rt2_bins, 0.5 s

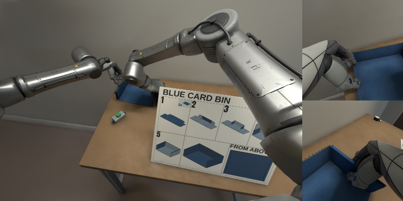R 671 -120 869, 29 -1 -96, -11 -99 -2, 4, tips 17 42 131, 23 64 134, 6 60 133, -12 61 131. L 754 67 921, -16 -38 -91, -97 24 7, 41, tips 14 -24 134, 25 -81 135, 7 -81 135, -11 -81 131. Base. Head -9 47. Camera 131 -10 1408, 67 -10 -73, -15 -99 0

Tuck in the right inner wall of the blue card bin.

0 128 128 134 129 128 128 239 127 114 133 128 137 131 128 132 129 128 129 128 128 128 128 128 128 128 150 128 128 128 128 128 128 128 128 128 128 128 128 128 128 128 128 128
